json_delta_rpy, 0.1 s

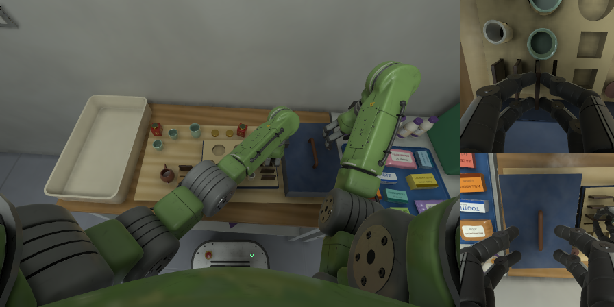R 447 -352 279, 0 0 -100, 0 100 0, 43, tips 18 -30 147, 18 30 147, -18 30 147, -18 -30 147. L 470 -157 105, -1 0 -100, 100 0 -1, 2, tips 18 10 146, 18 -8 146, -18 -9 146, -18 9 146. Base. Head 0 62. Camera 98 -2 861, 47 0 -88, 0 -100 0

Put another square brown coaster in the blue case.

{"right": {"grip": 0.35}, "left": {"position": {"x": 0.0, "y": 0.0, "z": -4.0}, "grip": 0.00}}
